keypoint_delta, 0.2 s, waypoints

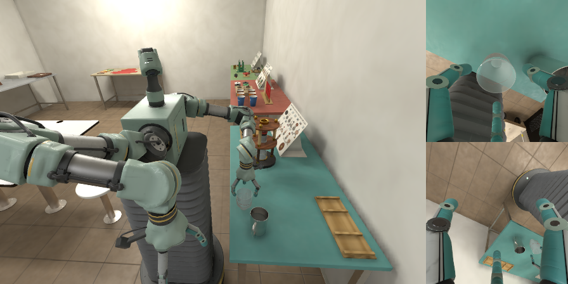R -117 491 291, 0 100 0, 7 0 100, 142, tips 0 -82 147, 71 41 147, -71 41 147. L 133 735 767, 1 100 0, 82 -1 -58, 100, tips 0 58 146, 50 -29 146, -50 -29 146. Base. Camera 867, -2 50 86, 100 4 0

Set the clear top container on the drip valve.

R500500500m500500500 L500510500502500498495499503t500500500i500500500m500500500 B500500500
